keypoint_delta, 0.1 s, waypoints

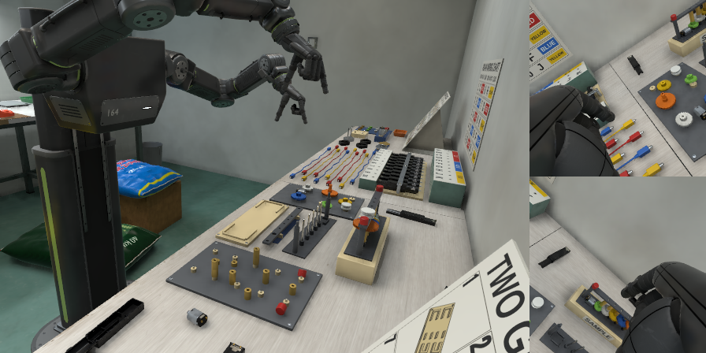R 97 60 822, 0 100 0, 90 0 -43, 61, tips 13 -11 103, 13 89 104, 5 36 63, -8 34 56, -18 33 50. L 96 183 1105, -6 98 -21, -89 5 45, 60, tips 13 11 103, 13 -88 104, 5 -36 63, -9 -33 56, -18 -32 50. Base. Camera 377, 2 33 95, 100 -6 0

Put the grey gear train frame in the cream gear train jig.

R500500500496500502504500498t500500500i501500500m500500500r500499501l500500500 L505503460504501499498502506t500500500i501499500m500500500r500500500l500500500 B500500500
